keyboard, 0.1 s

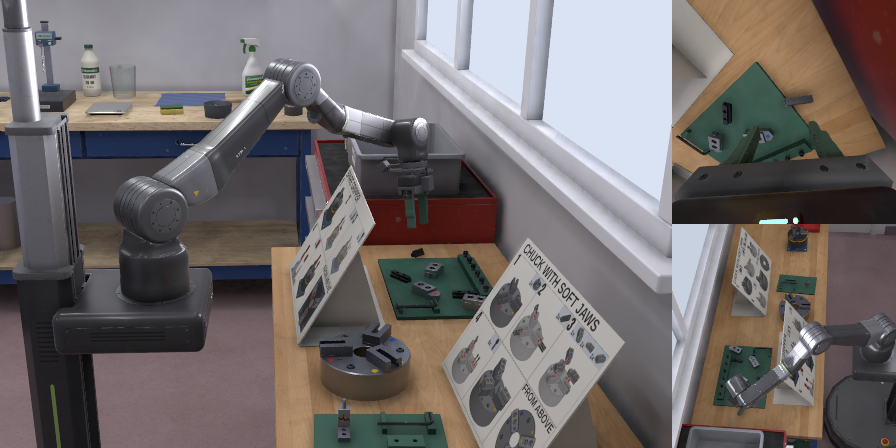R 216 697 1991, 10 97 -22, 47 15 87, 70. Base. Camera 805, 0 33 94, 100 -1 0

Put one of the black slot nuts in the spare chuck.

> f12 w5 k1
